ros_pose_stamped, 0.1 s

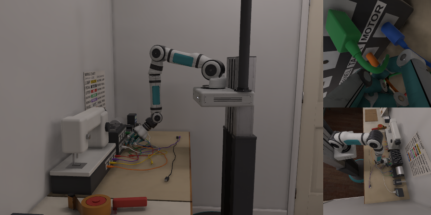R 575 -122 43, 72 11 -68, -64 49 -59, 20, tips 0 25 113, 5 -3 127, -15 -18 79, -5 3 129, -19 -6 147. Base. Camera 384 1657 561, -1 -99 -15, -100 1 0
pose: {position: {x: 0.5747, y: -0.1217, z: 0.0430}, orientation: {x: -0.479, y: 0.782, z: -0.152, w: 0.368}}
gripper: {position: 0.0203}
thumb: {thumb_x: 0.0000, thumb_y: 0.0249, thumb_z: 0.1128}
index: {index_x: 0.0049, index_y: -0.0031, index_z: 0.1274}
middle: {middle_x: -0.0151, middle_y: -0.0179, middle_z: 0.0794}
ring: {ring_x: -0.0052, ring_y: 0.0035, ring_z: 0.1290}
little: {little_x: -0.0195, little_y: -0.0059, little_z: 0.1470}
base: {forward: 0.0000, left: 0.0000, turn_left: 0.000}

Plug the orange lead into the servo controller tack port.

pose: {position: {x: 0.5779, y: -0.1223, z: 0.0431}, orientation: {x: -0.479, y: 0.782, z: -0.153, w: 0.368}}
gripper: {position: 0.0209}
thumb: {thumb_x: 0.0000, thumb_y: 0.0283, thumb_z: 0.1067}
index: {index_x: -0.0057, index_y: 0.0022, index_z: 0.1157}
middle: {middle_x: -0.0120, middle_y: -0.0168, middle_z: 0.0933}
ring: {ring_x: 0.0039, ring_y: -0.0049, ring_z: 0.1170}
little: {little_x: -0.0177, little_y: -0.0052, little_z: 0.1468}
base: {forward: 0.0002, left: -0.0001, turn_left: 0.000}
